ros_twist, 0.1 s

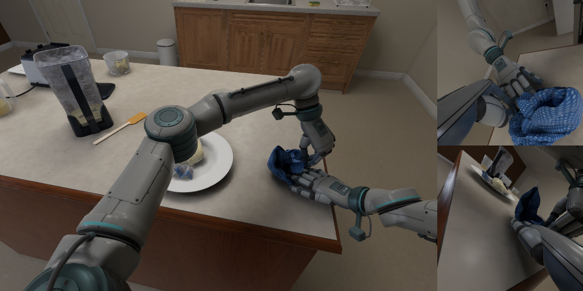R 555 56 871, 7 25 -97, 30 92 26, 26, tips 55 104 74, 27 140 92, 5 151 96, -18 142 93, -40 120 81. L 623 114 953, 9 15 -98, 23 96 16, 0, tips 18 -52 120, 21 -63 123, 4 -46 123, -12 -51 120, -28 -52 106. Camera 117 49 1421, 59 44 -68, 59 -81 0

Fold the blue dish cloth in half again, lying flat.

right_twist: {linear: {x: 0.000, y: 0.000, z: 0.000}, angular: {x: 0.00, y: 0.00, z: 0.00}}
right_gripper: {position: 0.026}
right_thumb: {thumb_x: 0.000, thumb_y: 0.000, thumb_z: 0.000}
right_index: {index_x: 0.000, index_y: 0.000, index_z: 0.000}
right_middle: {middle_x: 0.000, middle_y: 0.000, middle_z: 0.000}
right_ring: {ring_x: 0.000, ring_y: 0.000, ring_z: 0.000}
right_little: {little_x: 0.000, little_y: 0.000, little_z: 0.000}
left_twist: {linear: {x: 0.000, y: 0.000, z: 0.000}, angular: {x: 0.00, y: 0.00, z: 0.00}}
left_gripper: {position: 0.000}
left_thumb: {thumb_x: -0.010, thumb_y: 0.110, thumb_z: 0.030}
left_index: {index_x: -0.007, index_y: -0.057, index_z: 0.011}
left_middle: {middle_x: -0.020, middle_y: -0.090, middle_z: 0.020}
left_ring: {ring_x: -0.010, ring_y: -0.076, ring_z: 0.010}
left_little: {little_x: -0.020, little_y: -0.070, little_z: 0.010}
